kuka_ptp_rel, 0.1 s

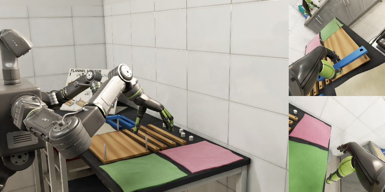R joints 73 85 -45 121 -107 92 -130, 409 -409 193, 0 0 -100, 94 -34 0, 96, tips 15 -12 123, 21 106 124, 4 106 125, -13 107 122, -28 104 102. L joints 61 42 -43 105 98 -91 -36, 422 129 102, 0 -1 -100, 5 100 -1, 16, tips 16 -30 124, 24 -61 125, 6 -62 125, -10 -43 56, -22 -42 51. Torso joints 305. Base. Camera -142 -1356 549, 47 86 -21, 87 -49 -3

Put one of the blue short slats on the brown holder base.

L: PTP_REL {A1 -0.07, A2 -0.08, A3 -0.09, A4 -0.09, A5 -0.13, A6 0.09, A7 -0.09}
L: GRIP(1.4)
